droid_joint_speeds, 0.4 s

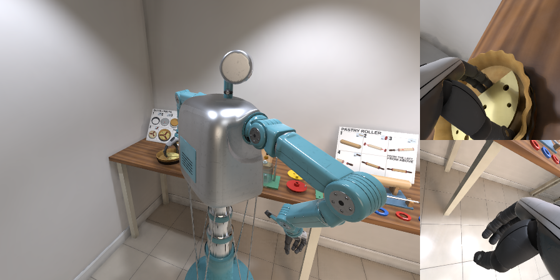R joints 0 85 -82 130 -29 -49 110, 129 -348 859, -18 0 -98, 98 0 -18, 24, tips 15 27 125, 21 67 126, 4 67 125. L joints 32 95 -112 73 114 -50 153, -46 673 887, 1 0 -100, 99 12 1, 78, tips 15 -1 124, 21 -93 125, 4 -94 125. Torso joints 438. Base. Camera -428 -735 1585, 42 82 -38, 89 -46 -1

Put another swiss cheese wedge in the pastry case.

[0.00, 0.00, 0.00, 0.00, 0.00, 0.00, 0.00, 0.75, 0.000, 0.000, 0.000, 0.000, 0.000, 0.000, 0.000, 0.000, 0.000, 0.02, 0.23, -0.14, 0.22, 0.31, 0.48, -0.30, 0.19, 0.000, 0.000, 0.000, 0.000, 0.000, 0.000, 0.000, 0.000, 0.000, 0.000, 0.000, 0.000, 0.000]
